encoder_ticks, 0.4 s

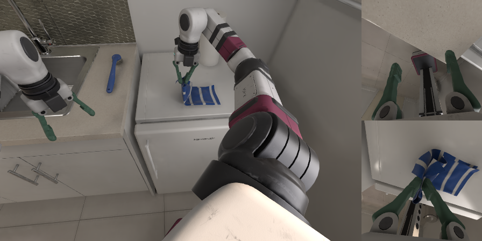R joints 31 70 67 -111 108 32, 434 -471 947, 8 8 -99, -68 -73 -12, 3. L joints 89 -8 29 -164 109 -149, 522 -78 980, 0 0 -100, 0 -100 0, 100. Torso joints 696. Camera 100 -58 1340, 41 -49 -77, -77 -64 0
2404,2846,2814,783,3273,2412,3,3057,1960,2374,182,3293,357,100,696

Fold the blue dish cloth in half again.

2417,2786,2815,729,3261,2428,1,3056,1960,2378,182,3295,358,100,696
